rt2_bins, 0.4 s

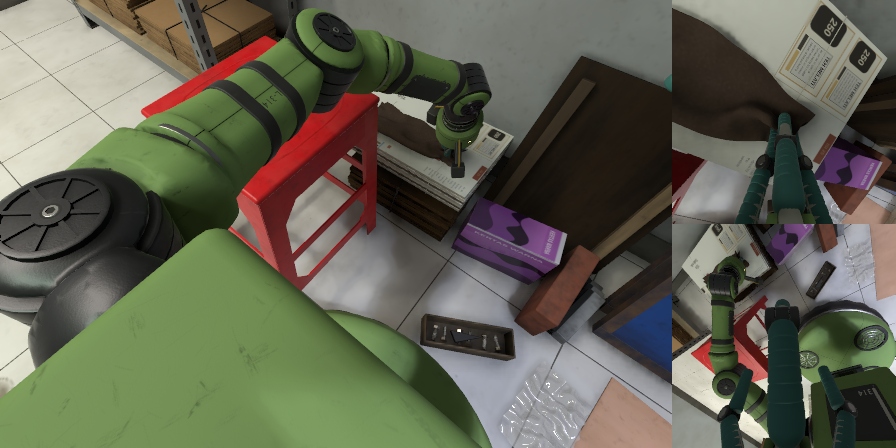R 444 23 636, 9 15 -98, 1 -99 -15, 98. L 673 182 206, 37 1 -93, 82 -48 32, 8. Camera 101 44 772, 38 33 -86, 65 -76 0

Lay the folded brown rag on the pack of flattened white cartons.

0 128 128 128 128 128 128 10 129 127 127 128 128 128 237
